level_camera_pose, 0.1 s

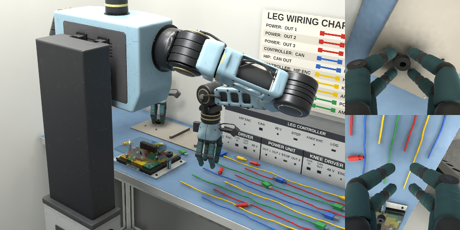R 120 686 1360, 0 100 1, -39 1 -92, 20, tips 19 -18 131, 19 18 131, -19 18 131, -19 -18 131. L -51 764 1890, 0 100 0, -10 0 -99, 16, tips 19 16 131, 19 -16 131, -19 -16 131, -19 16 131. Base. Camera 787, 0 37 93, 100 -1 0
R530671590500600501461501408020t500500500i500500500m500500500r500500500 L487691722500600500490500401016t500500500i500500500m500500500r500500500 B500500500

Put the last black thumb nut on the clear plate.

R528672591500600501467501406020m500499500 L487691723500600500490500401009t500494500i500505500m500505500r500495500
